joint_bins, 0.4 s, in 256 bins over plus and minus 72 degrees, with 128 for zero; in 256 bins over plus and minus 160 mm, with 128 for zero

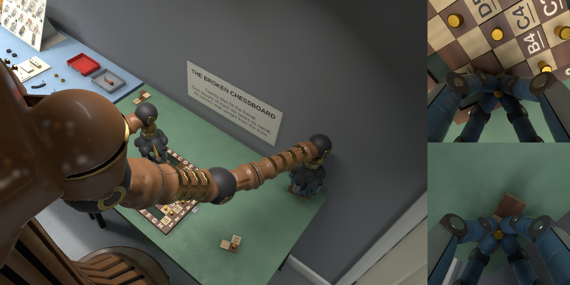R joints 8 38 17 51 -10 -88 -17, 770 -443 30, 0 0 -100, 100 -8 0, 11, tips 0 -15 179, 15 0 180, 0 15 179, -16 0 179. L joints -5 -4 -12 110 -1 -106 34, 481 109 39, 0 0 -100, -96 -28 0, 7, tips 0 14 178, 14 0 178, 0 -13 178, -13 0 178. Torso joints 521. Base. Camera -51 -607 1202, 51 39 -77, 63 -77 3

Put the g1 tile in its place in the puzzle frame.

128 128 128 127 128 129 128 0 128 135 122 117 128 120 128 116 120 140 128 120 128 128 128 127 128 129 128 0 128 128 128 128 128 128 128 128 128 128 128 128 128 128 128 128
